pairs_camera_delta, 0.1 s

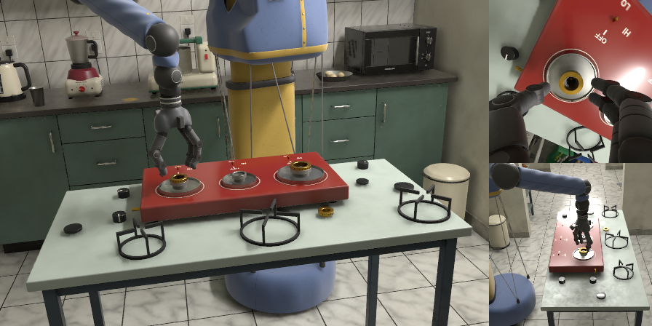R -198 6 1456, 5 94 34, 76 -25 59, 71, tips 0 -48 176, 15 46 178, -15 46 178. Base. Camera 632, -5 -94 -34

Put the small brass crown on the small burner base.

position x=+5 y=-2 z=-2 rotation rx=+0.1 ry=+0.0 rz=+0.0 grip=-4 thumb thumb_x=+0 thumb_y=+3 thumb_z=+0 index index_x=+0 index_y=-3 index_z=+0 middle middle_x=+0 middle_y=-3 middle_z=+0 | base forward=+0 left=+0 turn_left=+0.0
